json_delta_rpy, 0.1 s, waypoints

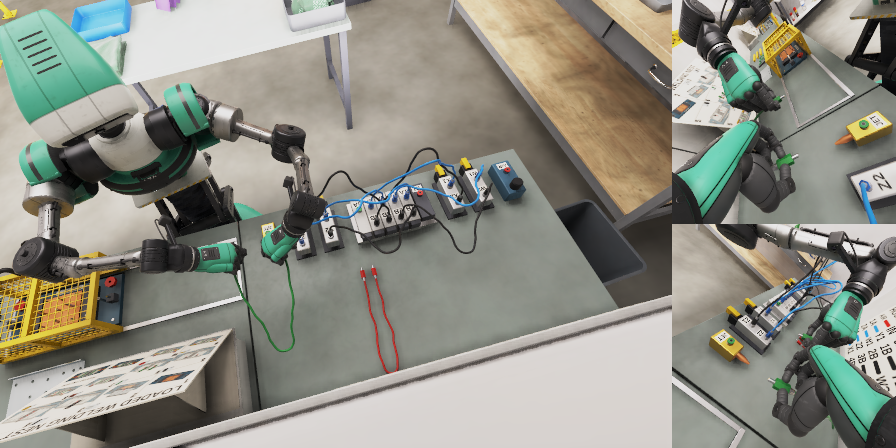R 515 137 191, 0 0 -100, 11 99 0, 3, tips 18 34 107, 19 57 109, 6 45 63, -10 43 56, -22 42 51. L 552 270 191, 4 0 -100, 8 100 0, 2, tips 18 -35 106, 18 -58 108, 6 -45 62, -10 -43 56, -22 -41 51. Base. Camera 942 320 992, -44 13 -89, 45 89 -9

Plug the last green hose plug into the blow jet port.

{"right": {"position": {"x": -0.7, "y": -0.3, "z": 38.6}, "rotation": {"roll": 0.0, "pitch": 0.5, "yaw": -0.1}, "grip": 0.01, "thumb": {"thumb_x": 0.1, "thumb_y": 8.1, "thumb_z": -4.0}, "index": {"index_x": 1.2, "index_y": -8.1, "index_z": -5.1}, "middle": {"middle_x": 0.0, "middle_y": -0.9, "middle_z": 0.8}, "ring": {"ring_x": -0.4, "ring_y": -0.5, "ring_z": 0.5}, "little": {"little_x": 0.4, "little_y": 0.0, "little_z": 0.0}}, "left": {"position": {"x": -0.4, "y": -0.1, "z": 38.6}, "rotation": {"roll": -0.1, "pitch": 0.7, "yaw": 0.3}, "grip": 0.00, "thumb": {"thumb_x": 1.7, "thumb_y": -14.8, "thumb_z": -8.6}, "index": {"index_x": 3.8, "index_y": 15.5, "index_z": -10.2}, "middle": {"middle_x": 0.0, "middle_y": 0.0, "middle_z": -0.1}, "ring": {"ring_x": -0.4, "ring_y": 0.4, "ring_z": -0.5}, "little": {"little_x": 0.8, "little_y": 0.9, "little_z": 0.6}}}
